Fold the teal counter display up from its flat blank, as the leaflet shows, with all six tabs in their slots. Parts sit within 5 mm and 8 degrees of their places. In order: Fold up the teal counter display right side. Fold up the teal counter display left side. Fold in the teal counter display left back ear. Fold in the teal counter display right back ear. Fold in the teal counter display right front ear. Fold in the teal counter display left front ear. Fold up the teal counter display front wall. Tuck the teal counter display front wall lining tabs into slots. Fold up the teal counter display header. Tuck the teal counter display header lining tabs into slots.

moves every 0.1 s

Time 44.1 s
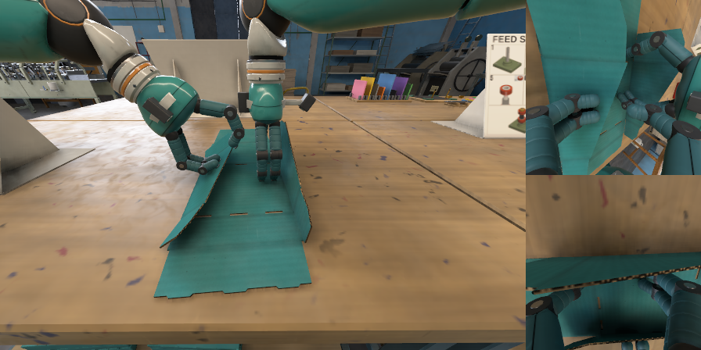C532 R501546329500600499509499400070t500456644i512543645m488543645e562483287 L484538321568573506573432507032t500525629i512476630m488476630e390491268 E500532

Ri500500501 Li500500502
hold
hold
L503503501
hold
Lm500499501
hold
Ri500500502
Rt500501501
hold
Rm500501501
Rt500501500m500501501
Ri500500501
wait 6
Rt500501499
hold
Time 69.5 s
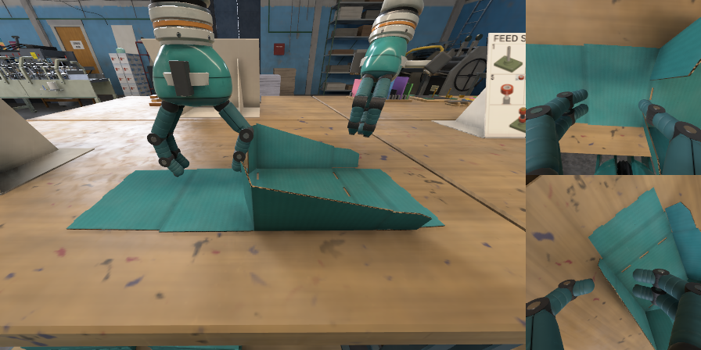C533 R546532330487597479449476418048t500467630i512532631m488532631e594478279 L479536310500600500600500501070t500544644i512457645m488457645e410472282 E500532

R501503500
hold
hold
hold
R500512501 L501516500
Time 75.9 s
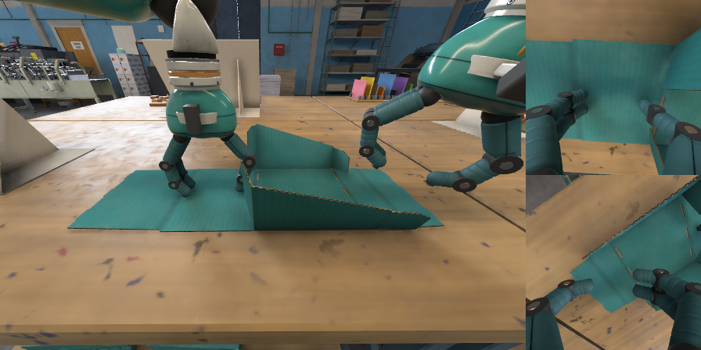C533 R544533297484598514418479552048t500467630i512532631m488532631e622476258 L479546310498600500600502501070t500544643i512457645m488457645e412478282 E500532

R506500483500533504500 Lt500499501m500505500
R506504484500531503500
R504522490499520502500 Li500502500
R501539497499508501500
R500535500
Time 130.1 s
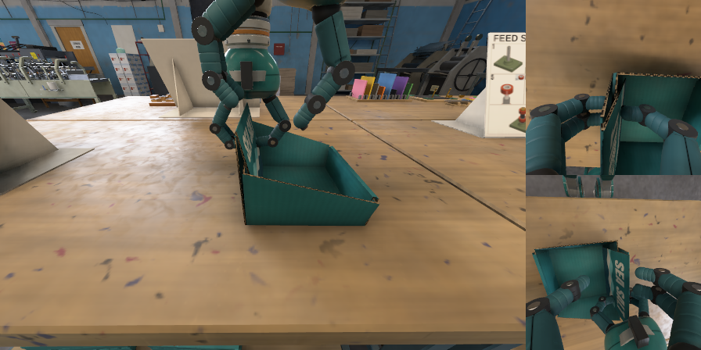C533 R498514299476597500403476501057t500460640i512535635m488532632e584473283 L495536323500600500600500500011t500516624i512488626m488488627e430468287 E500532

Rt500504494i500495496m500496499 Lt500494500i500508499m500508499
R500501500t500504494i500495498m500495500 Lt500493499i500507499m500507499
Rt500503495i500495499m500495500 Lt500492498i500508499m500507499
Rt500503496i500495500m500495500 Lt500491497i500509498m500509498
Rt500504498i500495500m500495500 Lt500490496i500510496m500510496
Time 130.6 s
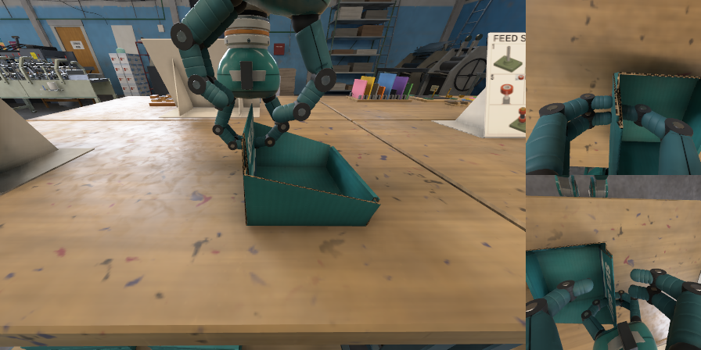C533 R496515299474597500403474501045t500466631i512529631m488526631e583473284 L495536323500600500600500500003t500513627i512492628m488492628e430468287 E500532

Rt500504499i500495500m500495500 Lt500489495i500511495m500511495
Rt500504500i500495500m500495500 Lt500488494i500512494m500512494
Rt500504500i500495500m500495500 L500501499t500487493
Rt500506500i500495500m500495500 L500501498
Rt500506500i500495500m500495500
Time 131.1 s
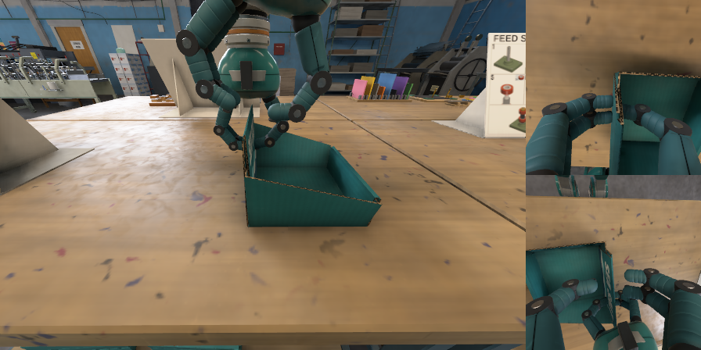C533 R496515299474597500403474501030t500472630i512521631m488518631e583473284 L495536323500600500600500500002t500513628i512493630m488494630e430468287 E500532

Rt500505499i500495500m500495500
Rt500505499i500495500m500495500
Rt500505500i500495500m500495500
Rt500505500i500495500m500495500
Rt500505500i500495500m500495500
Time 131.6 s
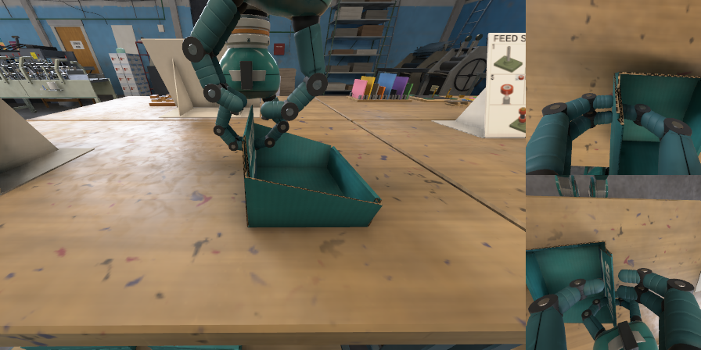C533 R496515299474597500403474501017t500480630i512514631m488512631e583473284 L495536323500600500600500500002t500513628i512494630m488494630e430468287 E500532

Rt500505500i500495500m500495500
Rt500505500i500495500m500495500
Rt500505500i500495500m500496500
Rt500505500i500495500m500497500
R500502500t500505500
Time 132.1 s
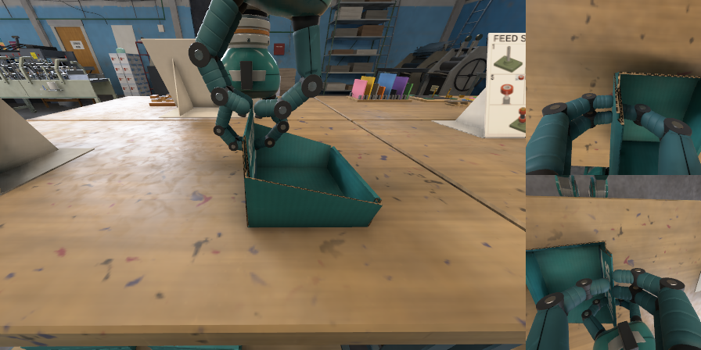C533 R496515299474597500403474501001t500488630i512506631m488505631e583474284 L495536323500600500600500500002t500513628i512494630m488494630e430468287 E500532

R500508499t500505500
R501512499t500505500 L500502500
R502512500t500501499i500498499m500499499 L500503500
R502511501500499500500t500505496i500495497m500495497 L500504500
R503512501t500509493i500491495m500492495 L500506500
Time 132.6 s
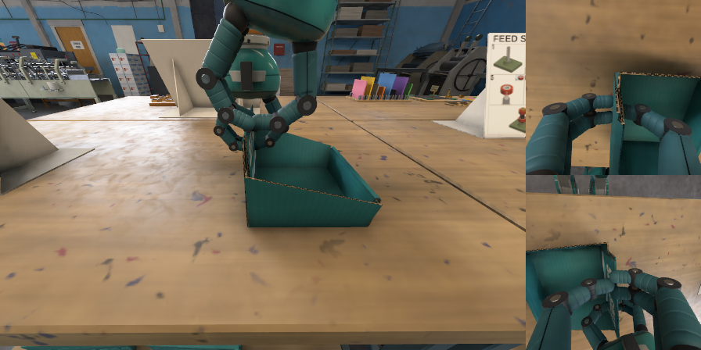C533 R496520299474597500403474500000t500493629i512503629m488503629e584476284 L495536323500600500600500500002t500512628i512494630m488494630e430469287 E500532

R503515501t500513490i500490494m500489494 L500507500
R504516501t500511492m500491496e504505499 L501508500
R505518501i500492497m500492497 L501509500
R505519501t500509494i500492498m500492498 L501509500
R506520501t500507496i500493500m500493499 L501509500
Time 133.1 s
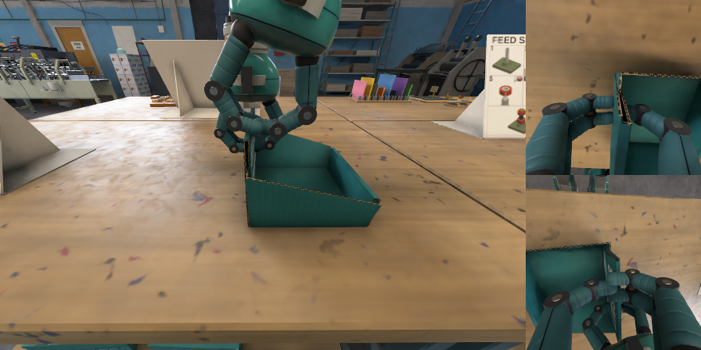C532 R497522299473596501404473499000t500496626i512500625m488500625e585477283 L495537323500600500600500500001t500513629i512494628m488494628e430469288 E500532

Ri500495500m500495500
Ri500494500
Rt500508496m500494500
R502517500t500508495i500494499m500494499
Rt500509495
Ri500493499m500493499
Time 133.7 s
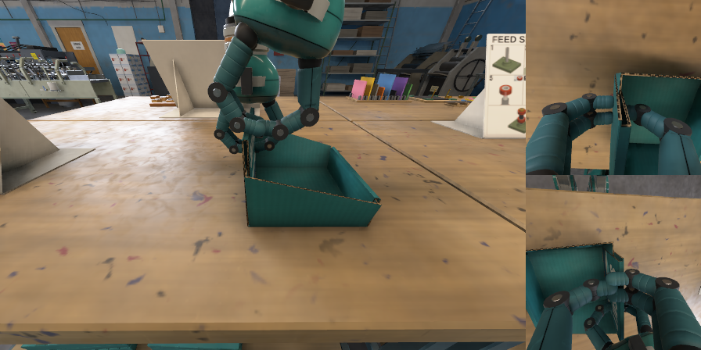C532 R498522299472596501404472500000t500496626i512500625m488500625e586477283 L495537323500600500600500500001t500513628i512494628m488494629e430469288 E500532

hold
hold
R502503500t500508495i500495499m500495499 Lt500492496i500507497m500507497
R504491498t500498500i500504503m500504503 Lt500499499i500502499m500502499
R510483487498500494500t500486503i500515503m500515503 Lt500501500i500499500m500499500
R518482474497500490500t500480503i500519503m500519503 Lt500503500i500498500m500498500
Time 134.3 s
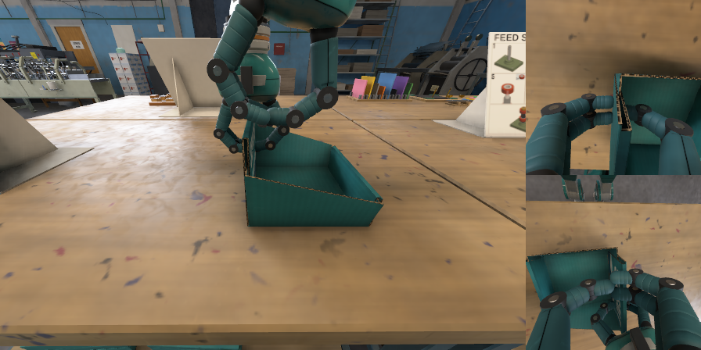C533 R501517294479598498402479500002t500489628i512508628m488508629e586474283 L495537322500600500600500500003t500514628i512493628m488493629e430469287 E500532

R526498466495499484500i500517503m500517503 Lt500504501i500496501m500496501
R532515465493499480500t500490501i500513501m500513501 L500499500t500507502i500491501m500491501
R536529472495500486500i500507501 L500478501t500512501i500485501m500485501
R536538481m500504500 L500457502t500508500i500487501m500487501
R526547490 L502451504t500504500i500491501
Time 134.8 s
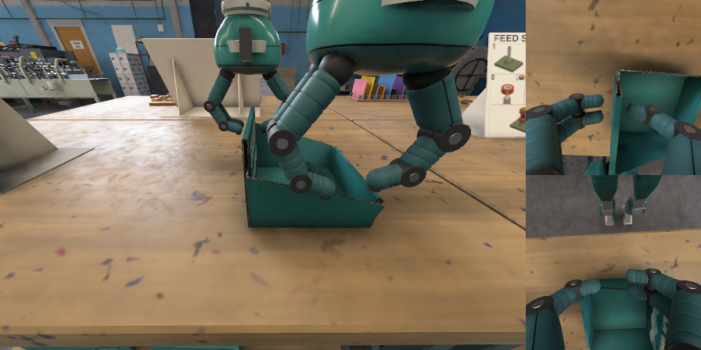C533 R519529280500600492400500501032t500475630i512523631m488524630e592474280 L495525323500600501600500500029t500525629i512479630m488479630e429464287 E500532

R513550496 L504458510i500496501
R503533499 L510479525
L517499538
L525512538501501500500
L533518531504501500500
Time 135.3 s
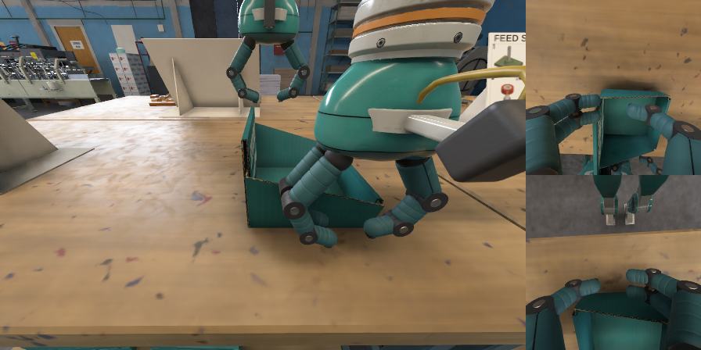C533 R521540279500600492400500501032t500475630i512524631m488524630e596482278 L502518337500600500600500500031t500525629i512476630m488477630e446461287 E500532

L540525519507500500500
L545531509509500500500
L535540504507500500500
L518548502504500500500
R500502500 L506538501
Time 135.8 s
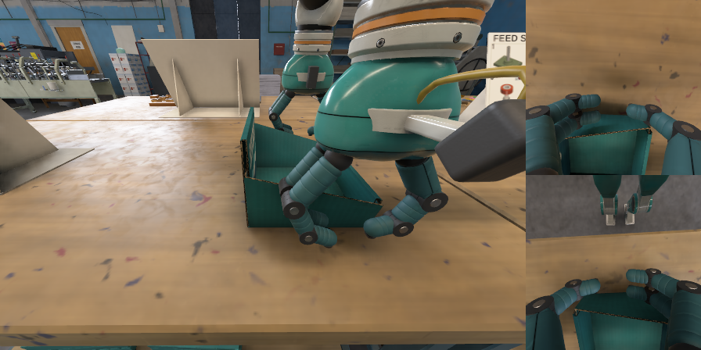C533 R521540279500600492400500501032t500475630i512524631m488524630e595482278 L520536343500599510600500499031t500525629i512476630m488477630e468472283 E500532

L502517501501500500500
hold
L500502499
hold
hold
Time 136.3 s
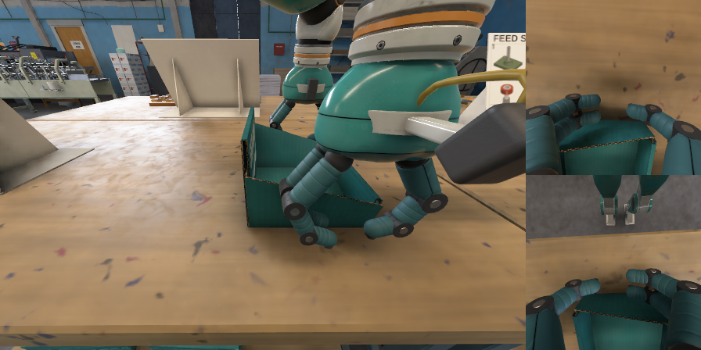C533 R521540279500600492400500501032t500475630i512524631m488524630e596482278 L520540343500599511600500499031t500525629i512476630m488477630e469474283 E500532

R500506507 L501507492499500500500
R500511514 L502511485497500500500
R500509513 L501509486
R500504510 L501504490
R500502506 L500502494
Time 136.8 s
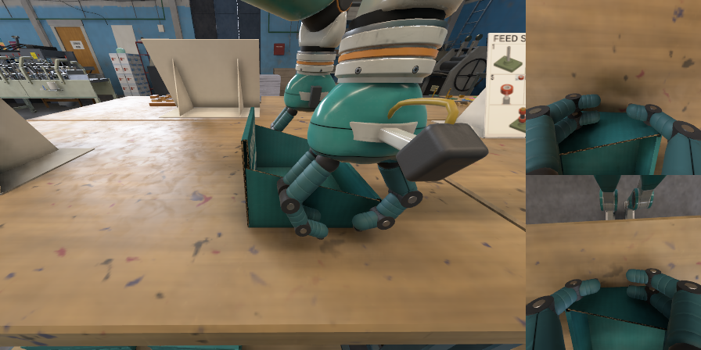C533 R521543284499600492400499500032t500475630i512524631m488524630e595484278 L521543337500600509600500499032t500525629i512476630m488476630e465475284 E500532

R500501504 L500502496
hold
R500500501 L500501500m500500501
R500498496 L500499505
R500496491 L501496510
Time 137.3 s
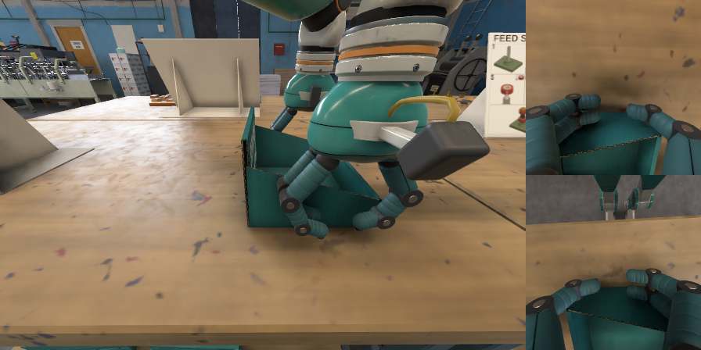C533 R521543284500600492400500500032t500475630i512524631m488524630e595484278 L521543338500600508600500499032t500525629i512476630m488476631e465475284 E500532

R500496492 L501496508
hold
Lm500500499
hold
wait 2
R503477494t500492501i500508500m500507500e503483501 L498478505t500508501i500491501m500492501
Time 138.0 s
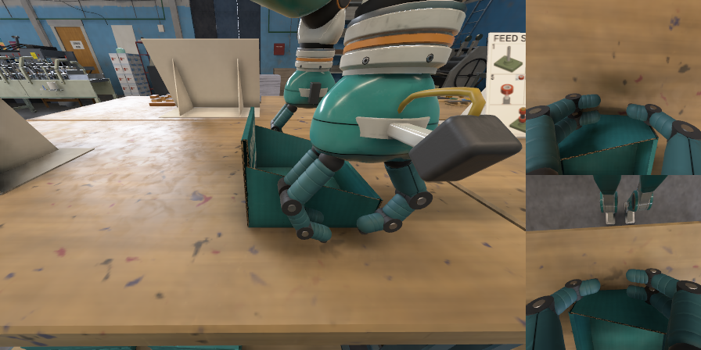C533 R521542282500600492400500501032t500475630i512524631m488524630e595483278 L521542339500600509600500499032t500525629i512476630m488476630e467475283 E500532

R507454490t500489505i500516510m500515510e507469500 L495456510t500512507i500483512m500483512
R512446492t500483513i500523516m500523516e511466495 L494447511t500519515i500479516m500479516
R518452496501500499500t500482514 L492453508t500517514i500485512
R528457505503500499500i500509506 L482457503498500500500i500492505m500492505
R535462512503500500500 L468463497496500500500
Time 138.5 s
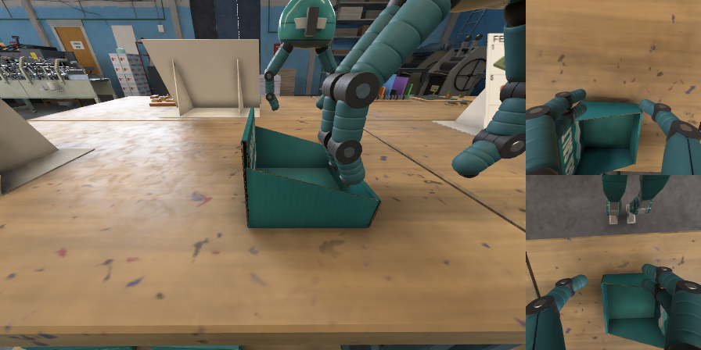C533 R529517280500600495400500501078t500453644i512548646m488548646e603467274 L516517344500600508600500499076t500547645i512454646m488453646e466462283 E500532

R538463515504500500500 L462465494495500500500
R540465517504500500500 L461466493495500500500t500501499
R543474520 L461470490496500500500
R546481525501500499500 L458476487497500500500
R546485526 L457486483
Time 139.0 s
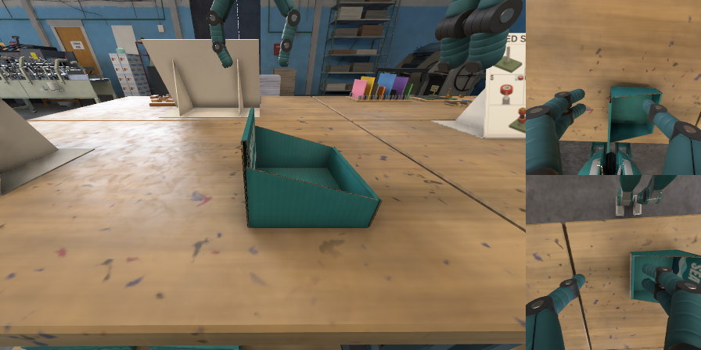C533 R550501289499600500400499501080t500451645i512548646m488548646e619459260 L497501340500600502600500499079t500549645i512452646m488453646e442452286 E500532

R544486525 L454492479
R527491515 L454493477
R509497505 L458493478
L474496487
L491500496
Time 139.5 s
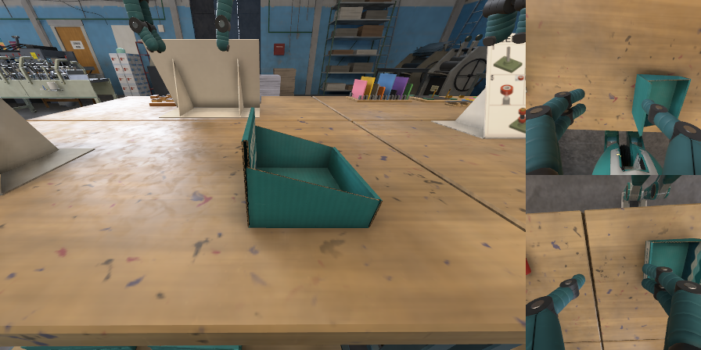C533 R565496297500600500400500500080t500451645i512548646m488548646e623457254 L473496329501600501600499500079t500549645i512452646m488453646e416449281 E500532

L500501500498500501500
hold
hold
hold
hold
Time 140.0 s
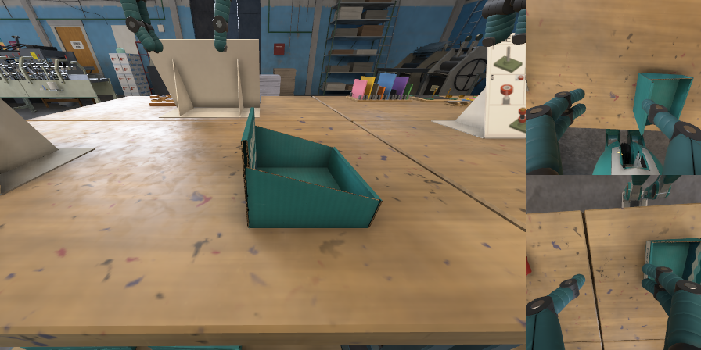C533 R565496297500600500400500500080t500451645i512548646m488548646e623457254 L472496328500600500600500499079t500549645i512452646m488453646e416449281 E500532

R500500500
L500500501
R499499500 L500499501
hold
hold
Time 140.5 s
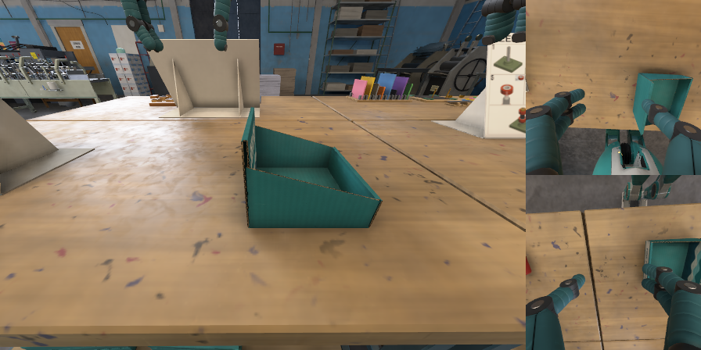C533 R564496297500600500400500500080t500451645i512548646m488548646e623457254 L472496328500600500600500499079t500549645i512452646m488453646e416449281 E500532

hold
hold
hold
hold
hold
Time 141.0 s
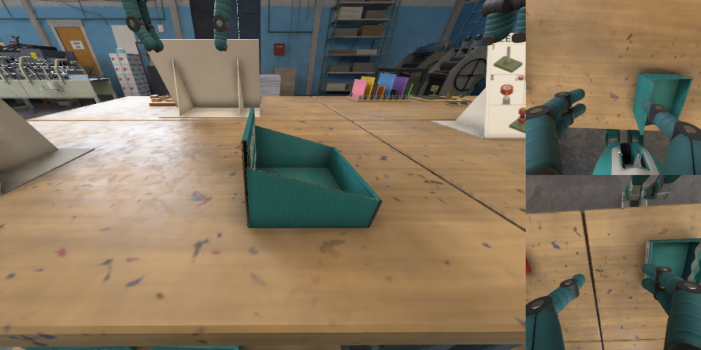C533 R564496297500600500400500500080t500451645i512548646m488548646e623457254 L472496328500600500600500499079t500549645i512452646m488453646e416449281 E500532

hold
hold
hold
hold
hold
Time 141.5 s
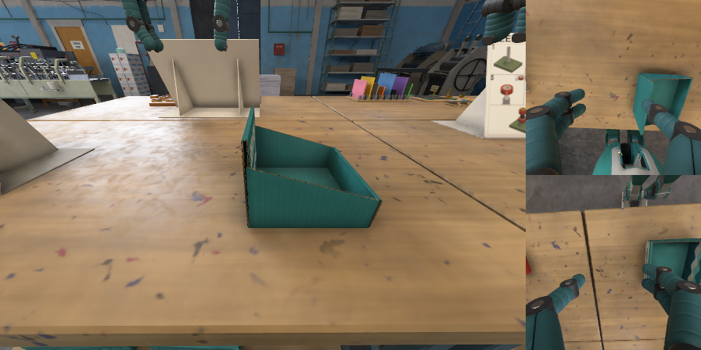C533 R564496297500600500400500500080t500451645i512548646m488548646e623457254 L472496328500600500600500499079t500549645i512452646m488453646e416449281 E500532

done
